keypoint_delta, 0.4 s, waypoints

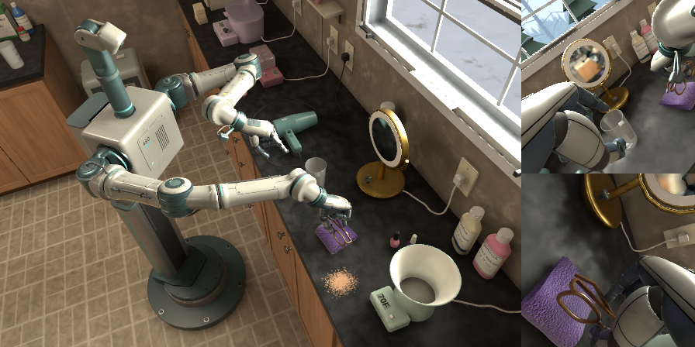R 128 1055 689, 14 90 -42, 88 8 47, 17, tips 15 19 122, 15 70 122, 7 32 70, -8 29 64, -17 31 56. L -68 921 894, 23 96 -14, -97 22 -3, 18, tips 20 -34 122, 21 -98 121, 6 -36 87, -8 -31 78, -19 -32 71. Camera 1135, -8 75 66, 99 11 0

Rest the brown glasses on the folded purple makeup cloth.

R500512512514502506486499492t501511498i501489498m500500500r500500498l501500501 L499499500502499502493501501t500500500i500500500m500500500r500500500l500500500
